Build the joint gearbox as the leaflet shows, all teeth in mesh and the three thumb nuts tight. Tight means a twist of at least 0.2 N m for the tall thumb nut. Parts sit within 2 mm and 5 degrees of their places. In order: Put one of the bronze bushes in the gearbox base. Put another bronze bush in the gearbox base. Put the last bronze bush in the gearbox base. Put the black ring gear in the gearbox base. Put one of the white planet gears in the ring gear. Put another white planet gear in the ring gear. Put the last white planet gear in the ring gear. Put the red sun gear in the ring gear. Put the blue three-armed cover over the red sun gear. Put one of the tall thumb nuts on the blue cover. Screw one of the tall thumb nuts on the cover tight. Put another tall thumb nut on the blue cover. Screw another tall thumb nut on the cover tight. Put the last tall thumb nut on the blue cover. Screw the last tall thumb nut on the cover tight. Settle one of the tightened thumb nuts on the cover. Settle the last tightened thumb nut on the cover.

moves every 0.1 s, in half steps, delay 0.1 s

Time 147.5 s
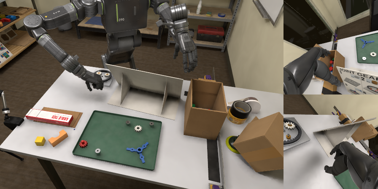C543 R439696466501600500599499510028t515517624i515577625m506544574r490540566l479539559e363621508 L550632447500600501465499594096t515512623i521394624m504394625r487393622l472396602e560633528

R519492367497544501500
R517492367497544501500e556510447
R515492366497544501500
R514492368497542501500
R514492385497538501500
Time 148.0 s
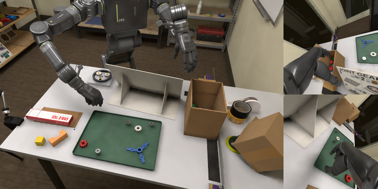C543 R443695433500600500597500475028t515517624i515577625m506544574r490540566l478539560e377624496 L550632447500600501465499594096t515512623i521394624m504394625r487393622l472396602e561633528

R512492406497532501500
R508494443497520501500
hold
hold
hold
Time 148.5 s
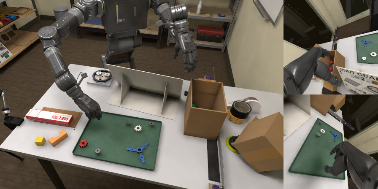C543 R445694417500600500591500458028t515517624i515577625m506544574r490540566l478539560e385625491 L550632447500600501465499594096t515512623i521394624m504394625r487393622l472396602e560633528

hold
hold
B500500501
B501502510
B502505527
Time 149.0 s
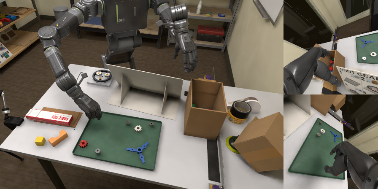C543 R446694417500600499591500459028t515517624i515577625m506544574r490540566l478539560e386625490 L551632447500600501464499593096t515512623i521394624m504394625r487393622l472396602e561633529

B504508545
B505510558
B506511563
B506512562
B505510553
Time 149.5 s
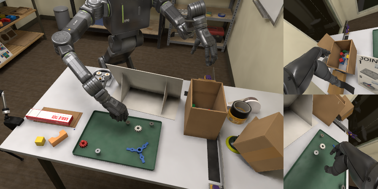C543 R486694414500600499597500477028t515517624i515577625m506544574r490540566l478539560e412625474 L583632465499600501446499584096t515512623i521394624m504394625r487393622l472396602e576633547

B503507540
B501503521
hold
hold
hold
